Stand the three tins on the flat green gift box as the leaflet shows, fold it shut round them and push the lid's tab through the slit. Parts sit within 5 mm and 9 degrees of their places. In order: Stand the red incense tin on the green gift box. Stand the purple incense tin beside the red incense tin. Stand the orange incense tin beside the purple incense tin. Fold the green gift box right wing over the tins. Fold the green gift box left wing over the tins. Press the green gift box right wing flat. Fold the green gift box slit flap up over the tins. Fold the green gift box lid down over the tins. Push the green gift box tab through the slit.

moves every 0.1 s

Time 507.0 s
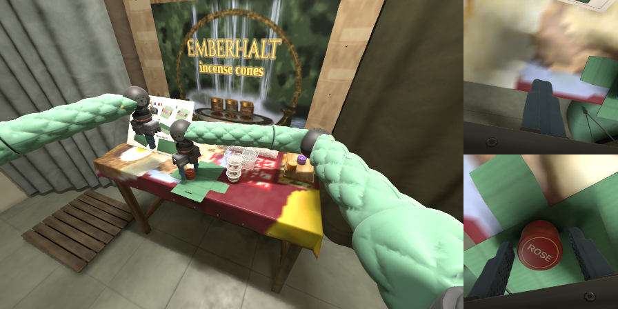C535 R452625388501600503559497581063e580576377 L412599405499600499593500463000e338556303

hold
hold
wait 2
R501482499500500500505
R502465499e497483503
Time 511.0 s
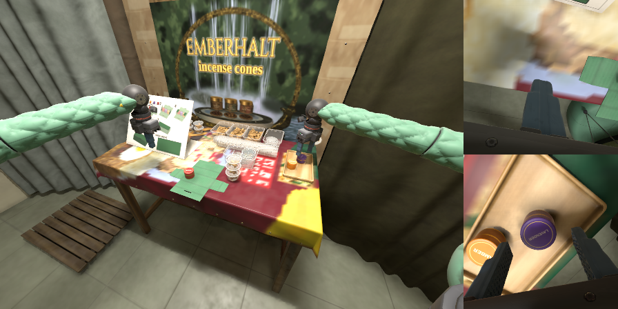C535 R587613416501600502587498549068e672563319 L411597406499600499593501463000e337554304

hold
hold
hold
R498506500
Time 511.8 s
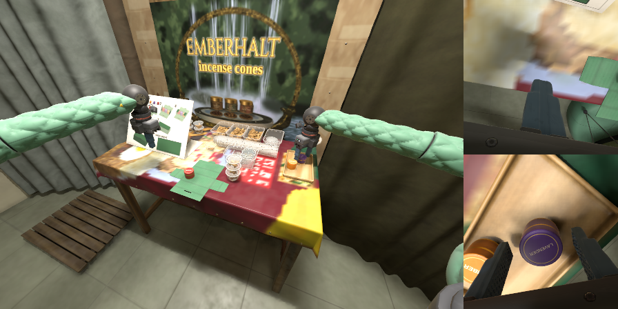C535 R586621415501600502587498549068e672565319 L411597406499600499593501463000e337554303

hold
hold
hold
R500498499500501500470
hold
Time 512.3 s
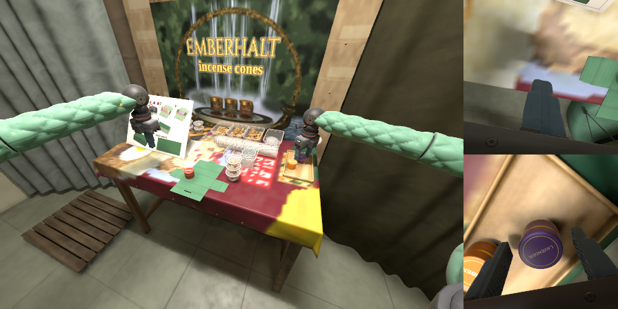C535 R586622416501600502587498548068e672565319 L411597406499600499593501463000e337554303

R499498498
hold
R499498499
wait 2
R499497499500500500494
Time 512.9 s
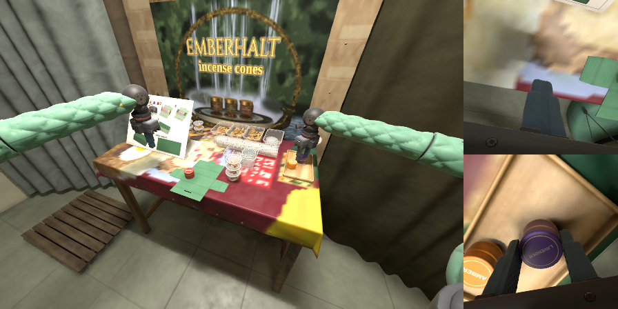C535 R586622415501600502588498548043e672565319 L411597406499600499593501463000e337554303

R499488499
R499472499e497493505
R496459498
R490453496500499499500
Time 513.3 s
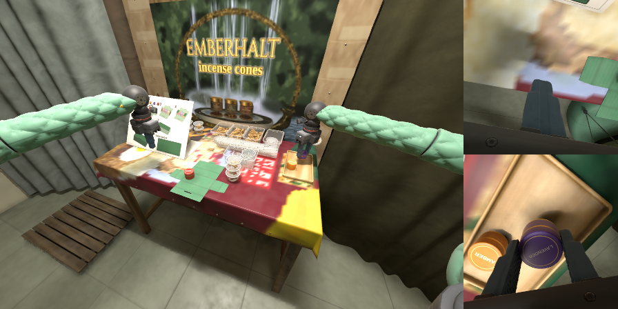C535 R586613415501600502588498548044e672563319 L411598406499600499593501463000e337555303

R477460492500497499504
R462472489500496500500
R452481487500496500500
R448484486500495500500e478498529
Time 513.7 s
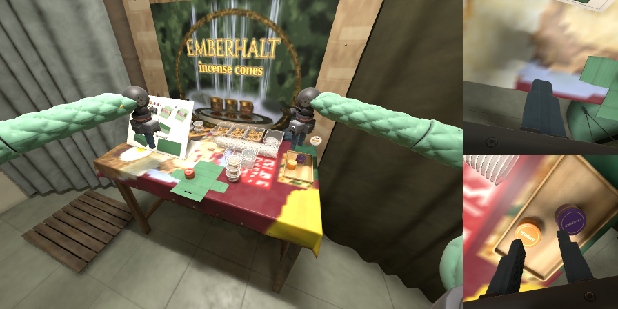C535 R574601412501600502585498552038e667562327 L411598406499600499593500463000e337555304

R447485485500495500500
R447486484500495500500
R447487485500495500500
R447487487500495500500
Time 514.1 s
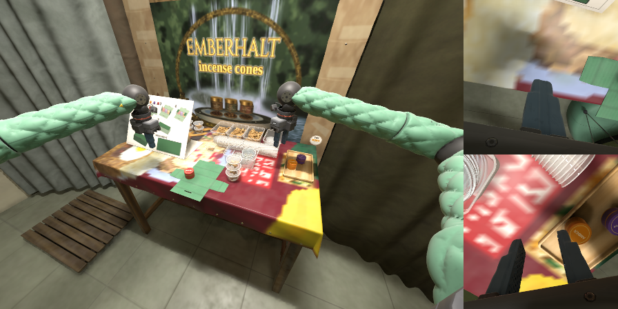C535 R552595406502600503581497558038e657560338 L411597406499600499593500463000e337554303

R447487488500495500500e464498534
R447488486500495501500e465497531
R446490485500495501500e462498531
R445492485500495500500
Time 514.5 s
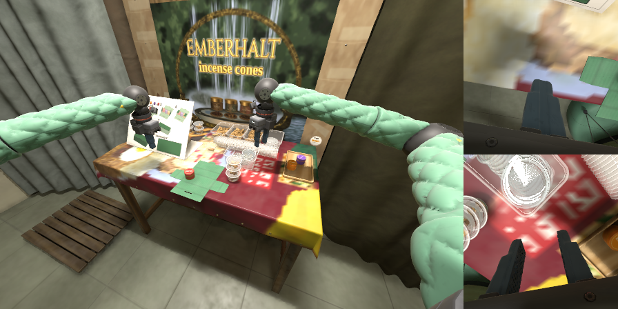C535 R527591400501600503576497565038e643560351 L412599405499600499593501463000e337555303

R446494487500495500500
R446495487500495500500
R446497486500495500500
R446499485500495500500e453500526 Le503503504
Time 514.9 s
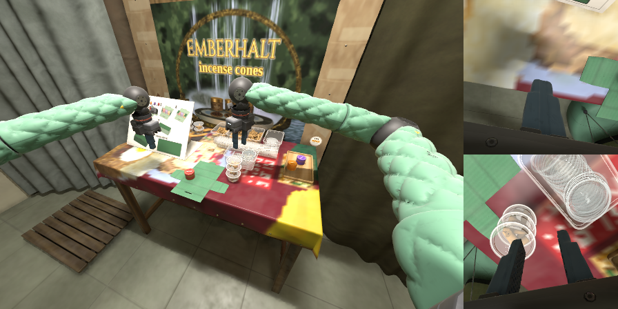C535 R507590395501600503572497569038e626560362 L412599405499600499593500463000e338555303

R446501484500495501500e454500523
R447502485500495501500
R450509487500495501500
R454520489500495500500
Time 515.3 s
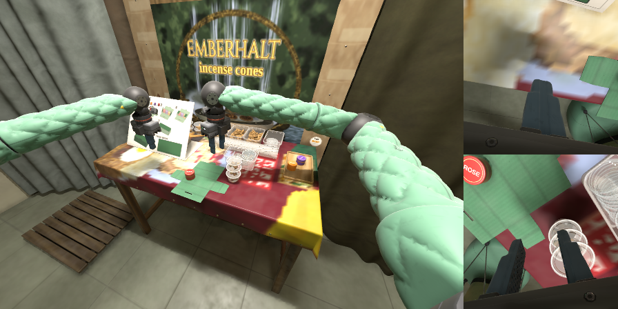C535 R482593388501600503566498575038e607560371 L412599405499600499593500463000e338555303

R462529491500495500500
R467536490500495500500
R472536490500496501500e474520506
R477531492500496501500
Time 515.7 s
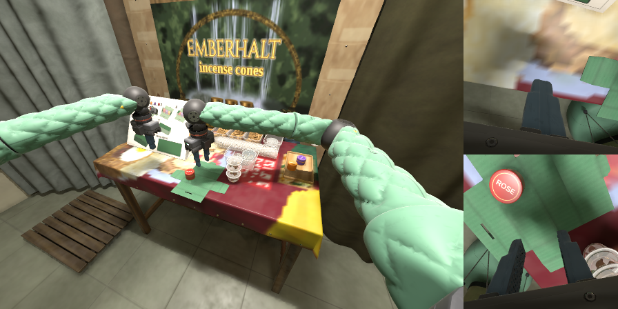C535 R467606384501600502561498579038e594567375 L412599405499600499593500463000e338555303

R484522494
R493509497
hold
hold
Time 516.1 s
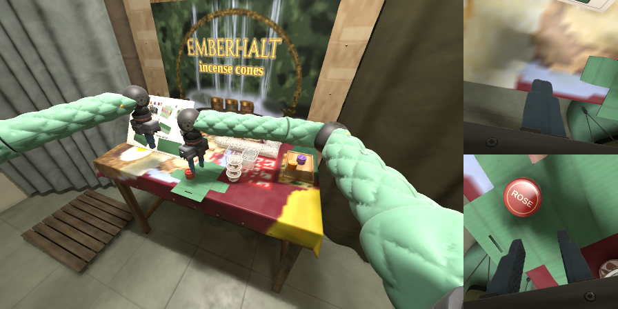C535 R463612383501600502559498581038e590570376 L412598405499600499593500463000e338554303

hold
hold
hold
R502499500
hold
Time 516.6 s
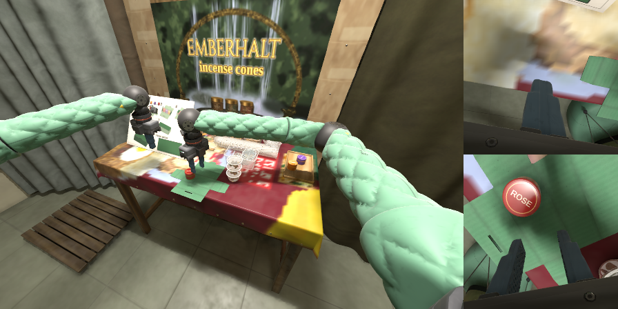C535 R463612383500600502559498581038e590570376 L412599405499600499593500463000e338554303

hold
hold
R513486502501501500530
R526472505501503500500
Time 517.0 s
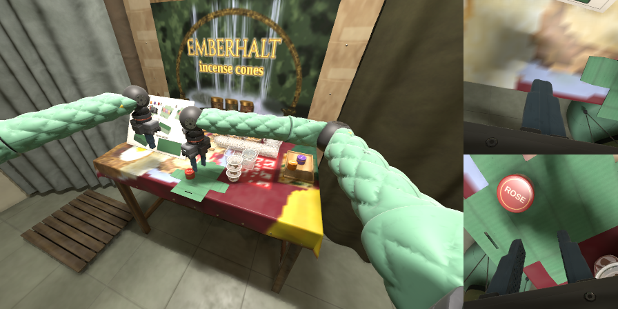C535 R467609384501600503560497580038e592569375 L412599405499600499593500463000e338554303

R535463507500504500500
R540462508500505500500
R547469511500505500500e538487488
R551479513500505500500e541492485
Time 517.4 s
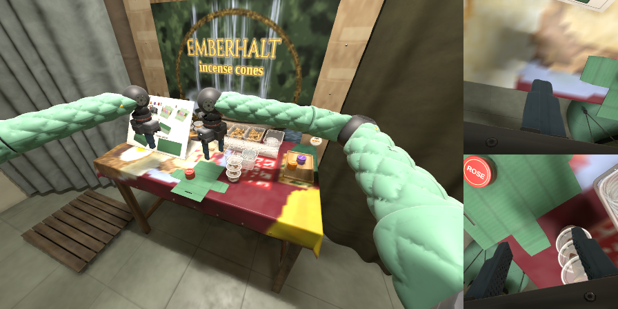C535 R484595388500600503565497576068e607562371 L412598405499600499593500463000e338554303

R555489514499506500500e543498482
R556497514499506500500e545502479
R556499514500505500500
R553500512500505500500
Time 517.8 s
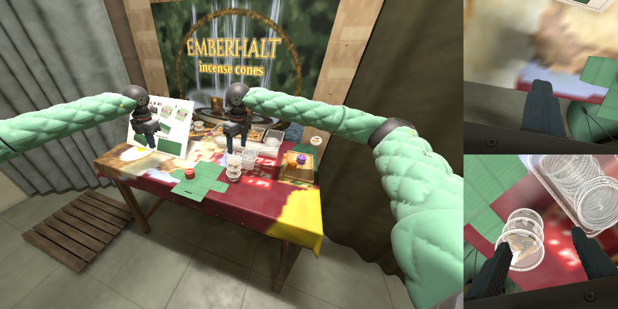C535 R507594395500600503571498570068e627561362 L412598405499600499593500463000e338554303

R554503511500505499500
R557504512500505499500 L500499499
R555507513500505500500e535502474
R554509514500506500500e534503473
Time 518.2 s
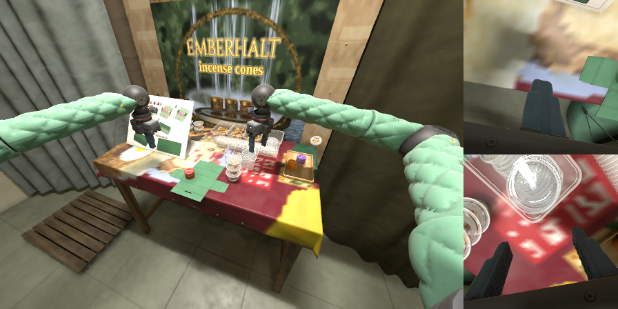C535 R530597400501600502576498565068e644561350 L412598405499600499593500463000e337554303

R555511514500505500500e531504473
R554512513500505499500e528504474
R553515512500505499500e525506475
R553513512501505500500e523504475
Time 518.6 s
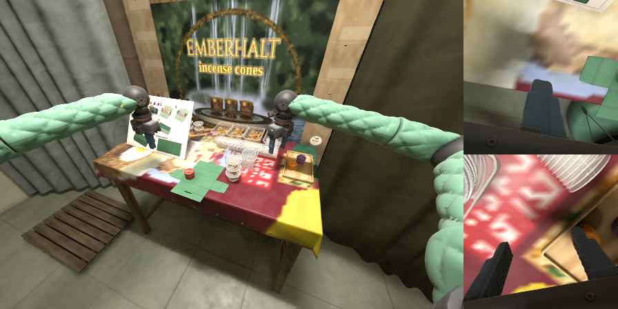C535 R553603407501600502581498559068e658563337 L412598405499600499593501463000e337555303

R553512512501505500500e522502475
R553511513500505499500
R552512512500505499500
R549514510500505500500
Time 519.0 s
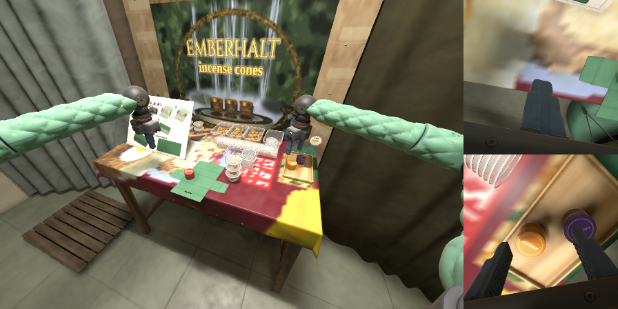C535 R576609412501600502585498553068e667563326 L412598405499600499593500463000e337555303

R543514509501505500500
R532510507501504500500
R519505504
R506500501
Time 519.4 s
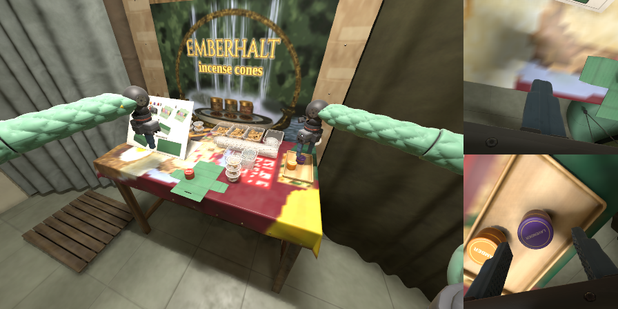C535 R587614415501600502587498549068e672564319 L411598406499600499593501463000e337555303

hold
hold
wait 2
R498498499
R497497499
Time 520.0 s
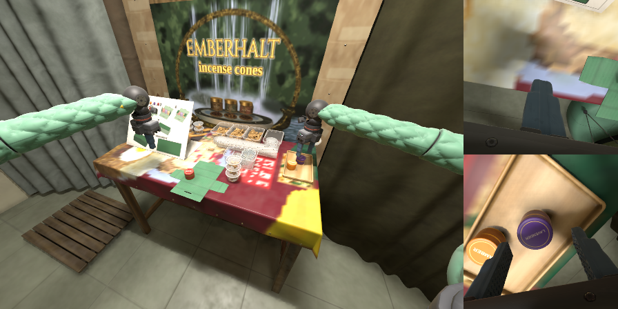C535 R587614415501600503587498549068e672564319 L411598406499600499593501463000e337555303

hold
hold
hold
R499508498
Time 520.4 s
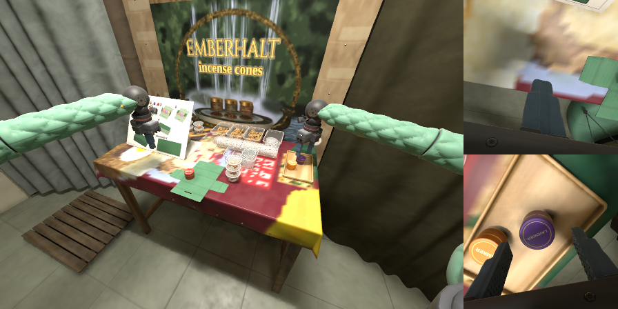C535 R587614415501600503587498549068e672564319 L411598406499600499593501463000e337555303

R497518498
R497522499
R497518499e495504507
R498509499
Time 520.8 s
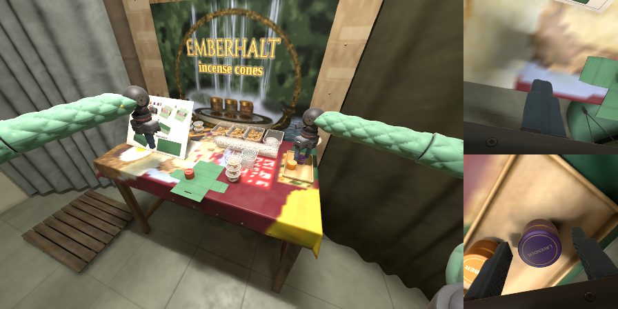C535 R586622415501600502587498549068e672565319 L411598406499600499593501463000e337554303

hold
hold
hold
R500499499500500500468
R499499499
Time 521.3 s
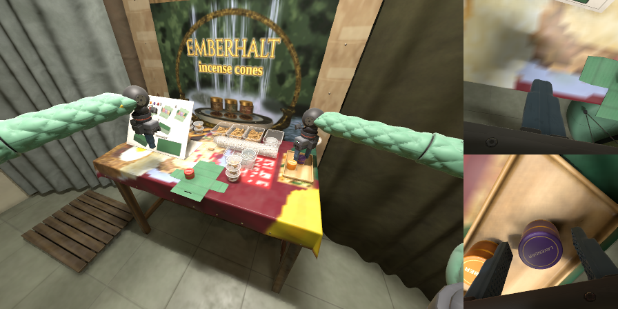C535 R586622415501600503587498549068e672565319 L411598406499600499593501463000e337554303

R499499498
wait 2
R499498499
R499498499500500500492
R499497499
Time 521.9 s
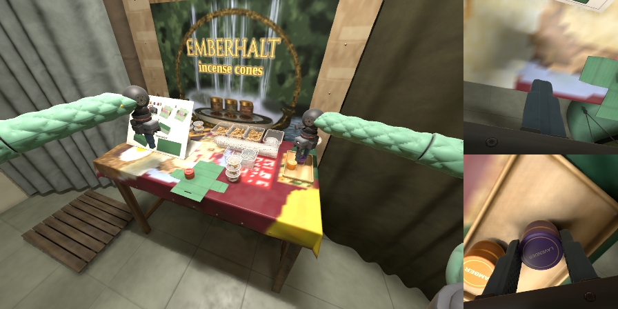C535 R585623415501600502587498549043e672565319 L411598406499600499593501463000e337554303

R499495499
R499489499
R499481499
R499472499
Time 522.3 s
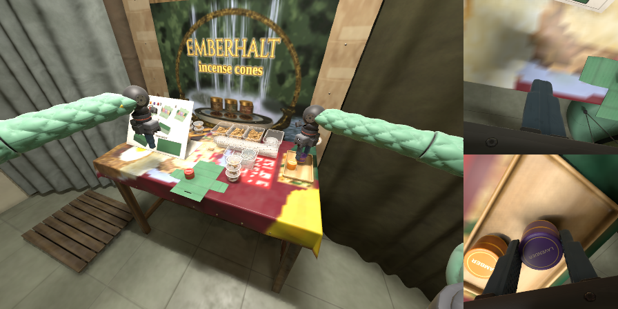C535 R585618415501600502587498549043e672565319 L411598405499600499593501463000e337554303

R499468499
R499478499
R499491499
hold
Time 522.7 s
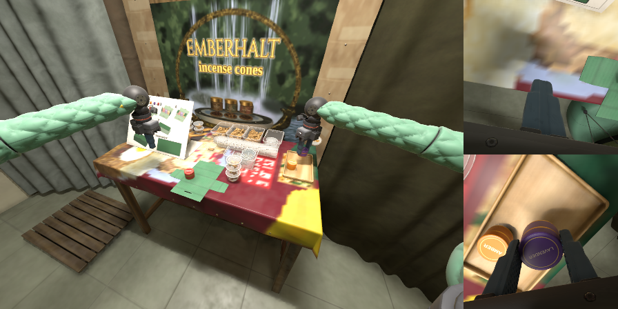C535 R585611415501600502587498549043e671563320 L411598406499600499593501463000e337554303

hold
R485492495500498499500
R469486490500497499500
R457482488500496500500e483497524
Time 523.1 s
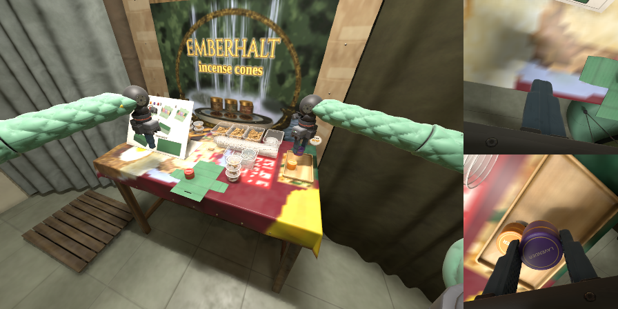C535 R577607413502600502586497551043e669563323 L411598406499600499593501463000e337554303

R452481487500496500500
R451480487500495500500
R450480487500495500500
R450481488500495500500
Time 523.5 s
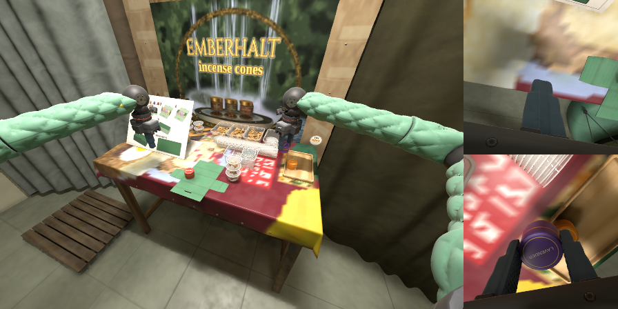C535 R556599407502600503582497557043e662561333 L412598405499600499593500463000e337554303

R449482488500495501500
R450483488500495501500e469498531
R450483488500496500500e466496532
R450484486500496500500e465497531
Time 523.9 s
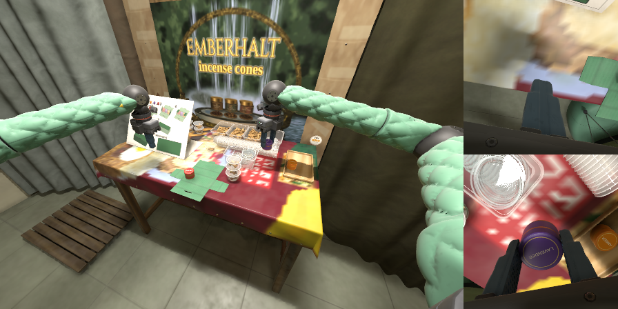C535 R535593403501600503578497562043e650560345 L412598405499600499593501463000e337554303

R450486485500495500500e464499530
R449489485500495500500e463499529
R449492486500495500500
R447495486500495500500
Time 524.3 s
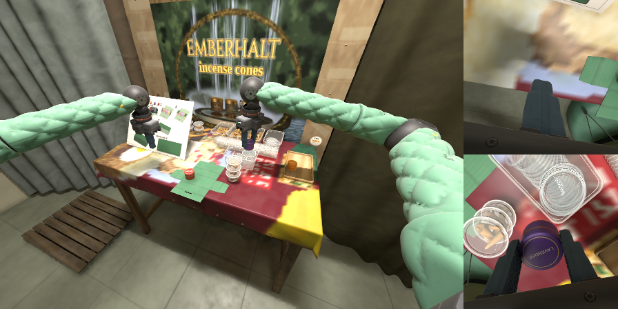C535 R514590397501600503573497568043e636559356 L412598405499600499593501463000e338554303

R447499485500495500500
R447498485500495501500e456503525
R448498485500495501500e455500523
R447501485500495500500
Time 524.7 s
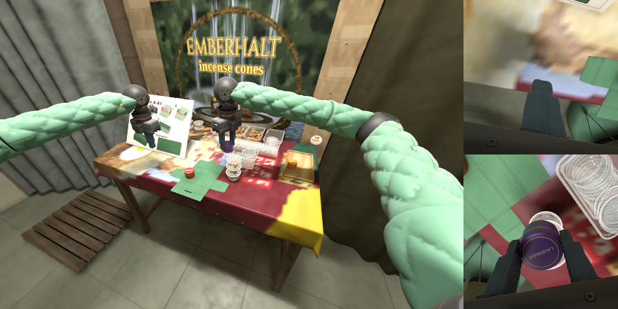C535 R492589390501600503568498573043e618558366 L412598405499600499593500463000e338554303

R448504487500495500500
R455517488500495500500
R462526489500495501500
R468533490500496501500
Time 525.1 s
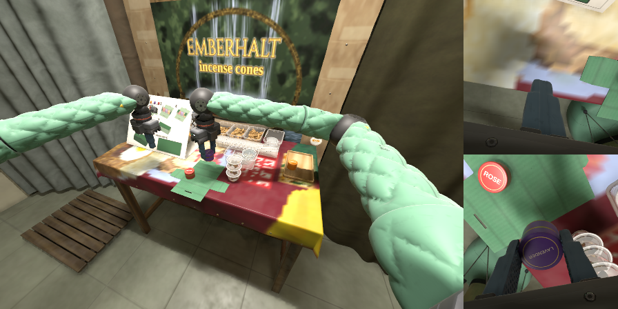C535 R473598386501600502563498578043e601562373 L412598405499600499593500463000e338554303

R473533491501496501500e475519506
R475531492501496501500e476516505
R478527493500497500500
R487515496500498500500
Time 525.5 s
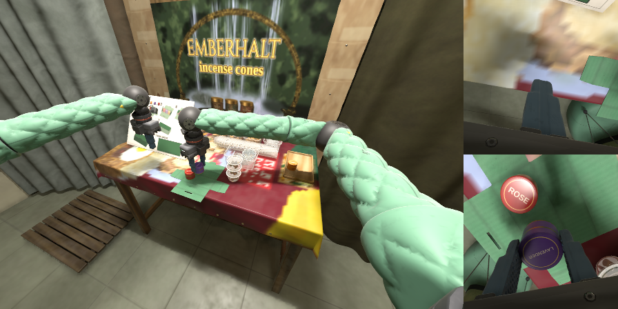C535 R463612383501600502559498581043e591569376 L412599405499600499593500463000e338554303

hold
hold
hold
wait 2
R502499500
